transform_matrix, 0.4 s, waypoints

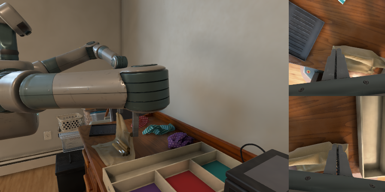R 498 -258 121, 0 0 -100, -34 -94 0, 3. L 510 -60 175, 0 0 -100, 34 -94 0, 1. Base. Camera 158 -876 423, 52 84 -18, 85 -52 2
right matrix: 0.940 -0.342 0.000 0.498 -0.342 -0.940 -0.001 -0.258 0.000 0.001 -1.000 0.121; gripper: 0.003
left matrix: 0.939 0.343 0.002 0.510 0.343 -0.939 0.003 -0.060 0.003 -0.002 -1.000 0.175; gripper: 0.001
base: 0.000 0.000 0.000

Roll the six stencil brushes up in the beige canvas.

right matrix: 0.944 -0.329 -0.001 0.513 -0.329 -0.944 0.000 -0.258 -0.001 0.000 -1.000 0.118; gripper: 0.006
left matrix: 0.944 0.330 0.002 0.531 0.329 -0.944 0.004 -0.061 0.003 -0.003 -1.000 0.172; gripper: 0.000
